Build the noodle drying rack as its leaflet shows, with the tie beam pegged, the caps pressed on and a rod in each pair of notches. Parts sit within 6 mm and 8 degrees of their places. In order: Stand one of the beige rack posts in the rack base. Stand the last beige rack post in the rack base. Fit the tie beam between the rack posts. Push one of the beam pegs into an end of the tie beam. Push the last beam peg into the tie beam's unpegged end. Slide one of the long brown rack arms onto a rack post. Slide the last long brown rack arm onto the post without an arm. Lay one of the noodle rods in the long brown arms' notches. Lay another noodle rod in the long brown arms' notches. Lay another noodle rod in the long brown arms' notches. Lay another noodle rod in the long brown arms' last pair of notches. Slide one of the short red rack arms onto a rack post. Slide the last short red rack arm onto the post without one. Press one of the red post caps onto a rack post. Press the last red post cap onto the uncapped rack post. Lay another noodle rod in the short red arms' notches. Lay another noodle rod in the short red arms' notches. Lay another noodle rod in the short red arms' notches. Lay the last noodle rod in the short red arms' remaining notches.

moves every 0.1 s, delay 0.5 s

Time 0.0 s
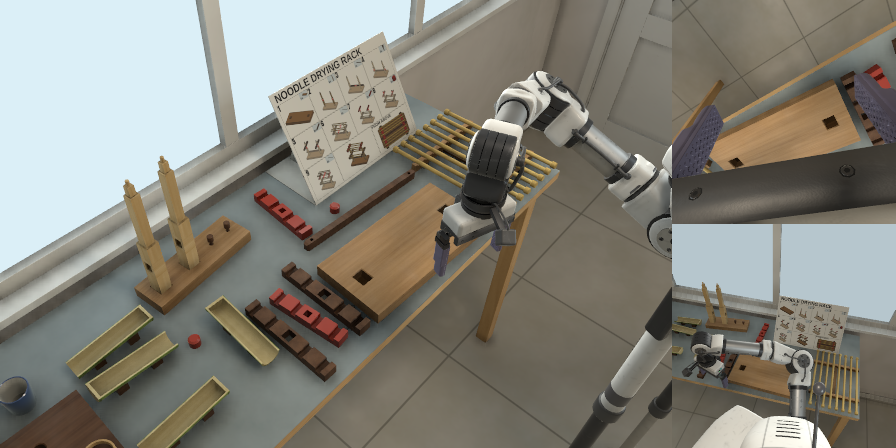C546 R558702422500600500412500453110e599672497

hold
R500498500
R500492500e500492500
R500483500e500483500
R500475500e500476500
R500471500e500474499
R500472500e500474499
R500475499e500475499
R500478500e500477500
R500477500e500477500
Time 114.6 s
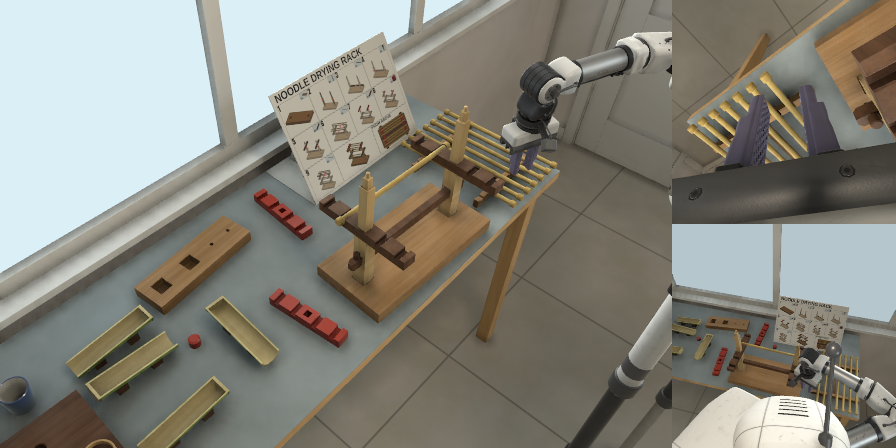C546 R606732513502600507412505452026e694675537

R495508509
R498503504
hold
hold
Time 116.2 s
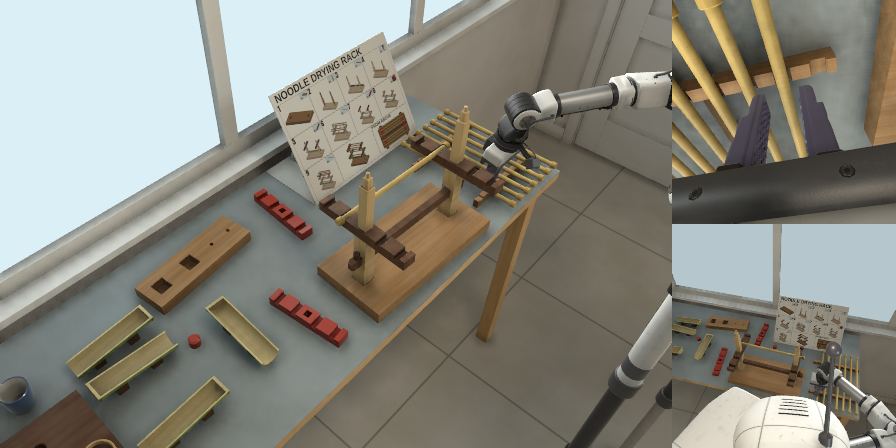C546 R594763542487599511432500427026e691693538

R489506511
R494503506
R498501502
hold
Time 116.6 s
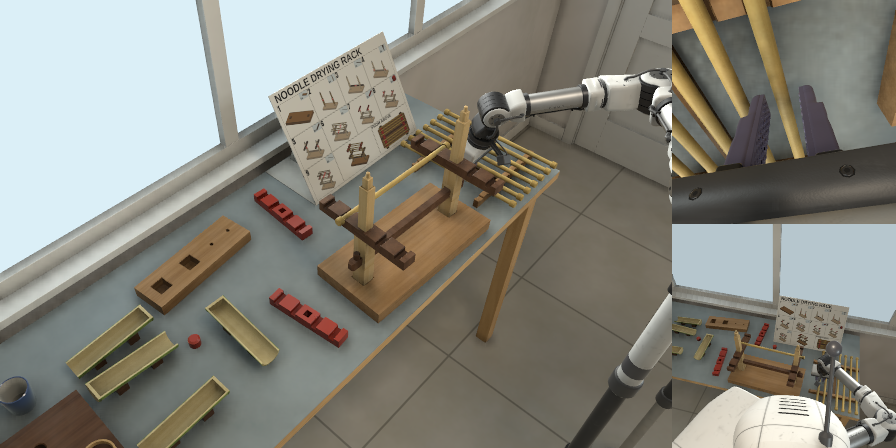C546 R582770553487598512432500426026e679696540

R500500500500501500474
R500500500
R500500500500500500500
hold
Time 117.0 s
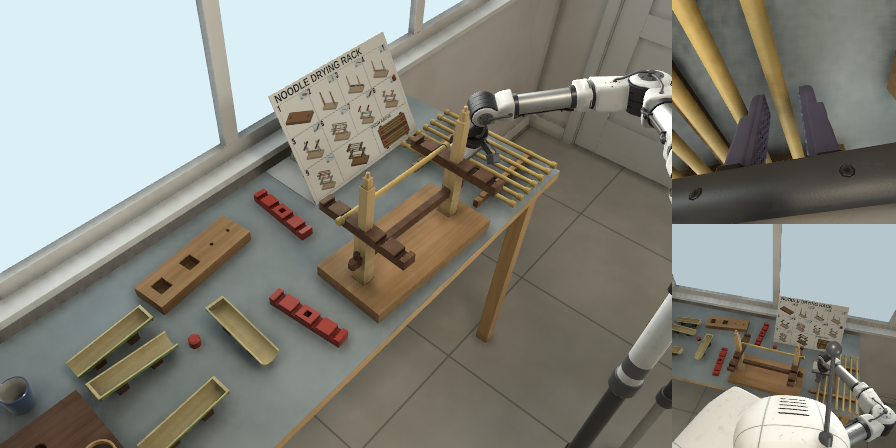C546 R579772556487598512432500426026e676697540

hold
hold
hold
hold
R500490500
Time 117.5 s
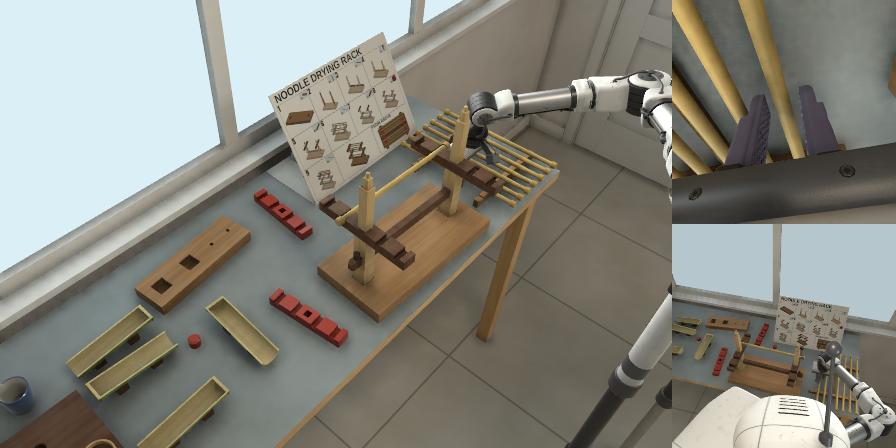C546 R579772556487598512432500427013e676697540

R500480500
R502468499500503500500e505488501
R505461497500507500500e506483501
R510450493500513500500e510477500
R514441489500517499500e512469500
R515437484500520500500
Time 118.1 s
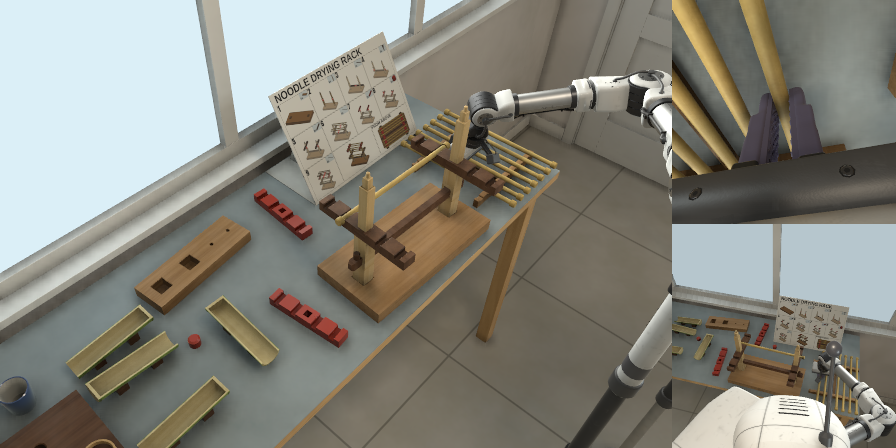C546 R579769556487598512432500427011e676695540

R514440480500521499500
R511440477499522500500
R509443472499523500500
R507448468499524500500
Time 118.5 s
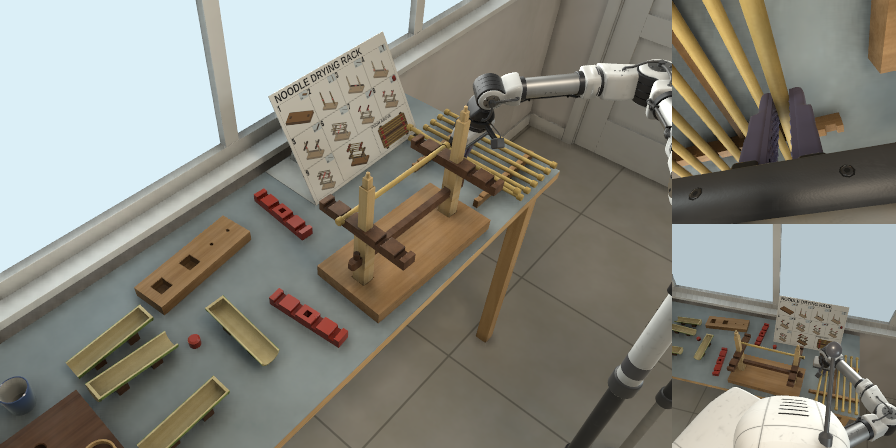C546 R582752554488598514423500436011e680686541

R505452465500523499500
R502460463500522499500
R498467461500521500500
R494475457499521500500
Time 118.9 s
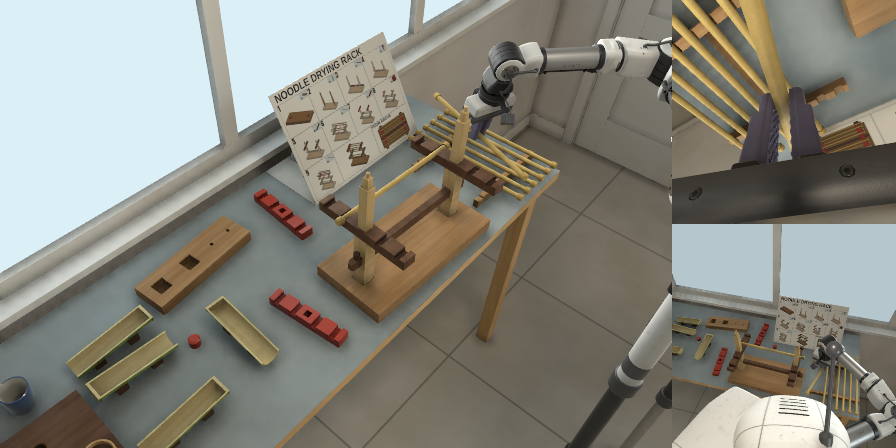C546 R587728546493598517408500461011e682673539

R490479452499521500500
R485486449499521500500
R481493448500522500500
R475501447500522500500
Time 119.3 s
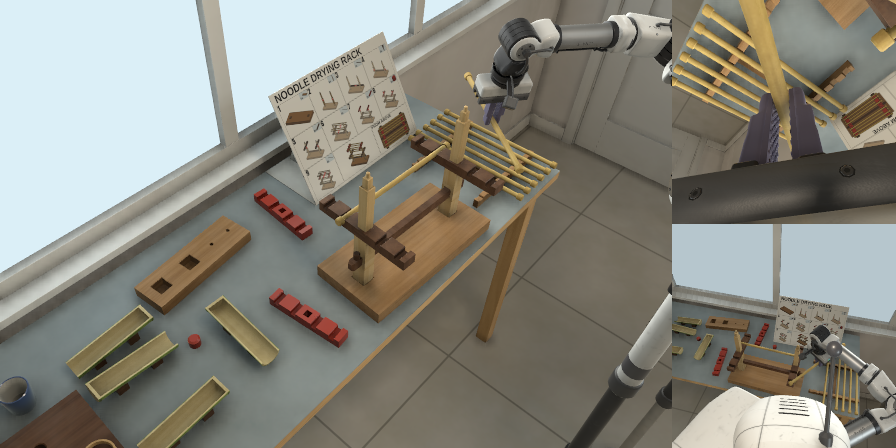C546 R589710532499598518400500491011e678661538

R471507445500523500500
R467513445499523500500e438503489
R464518447499522500500e436513488
R463524451499520500500e439514485
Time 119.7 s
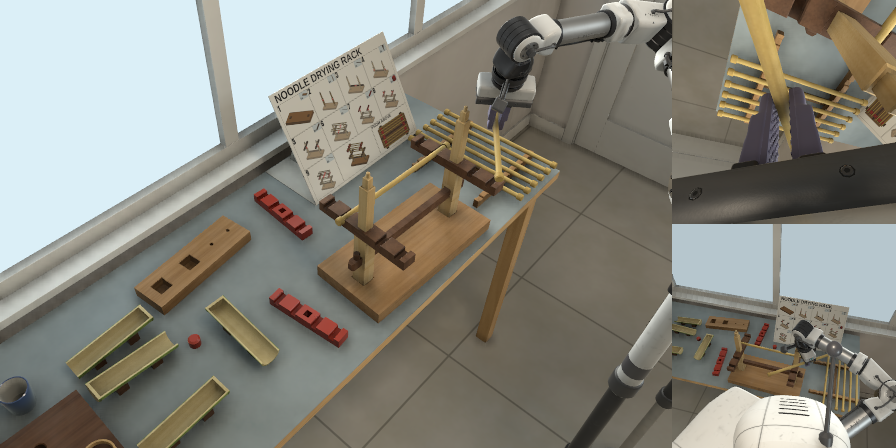C546 R585702513504598518402500520011e664651535

R465526456500518501500e445508480
R473528466500514501500
R482529479500510501500
R491526491500506501500
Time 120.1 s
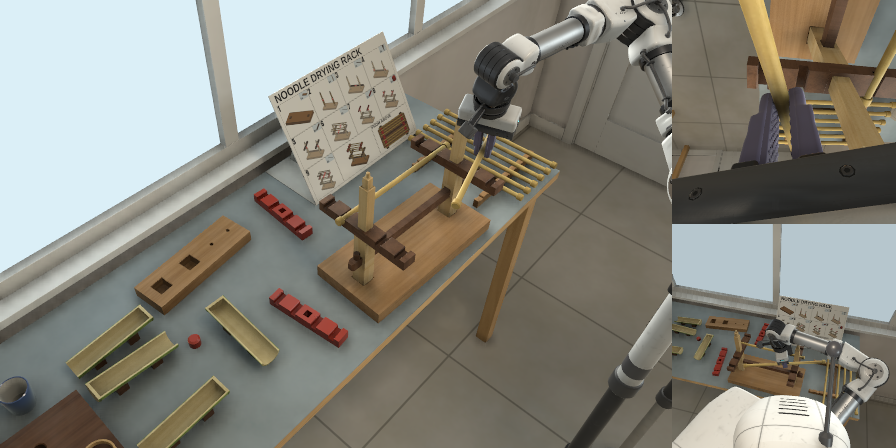C546 R573706491509598516413500550011e640650530

R497521497
R499512499
hold
hold
